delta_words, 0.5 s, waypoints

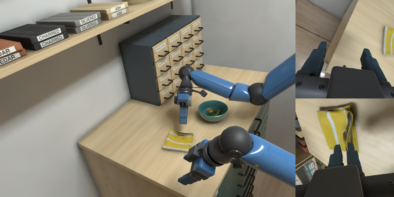R 60 668 856, -21 79 -58, 25 62 75, 13. L 31 586 507, -53 77 36, 35 -19 92, 70. Camera 1633, -8 52 85, 99 15 0

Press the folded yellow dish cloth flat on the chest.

R up 19 near 4 tipaway 13 cw 1 L near 1
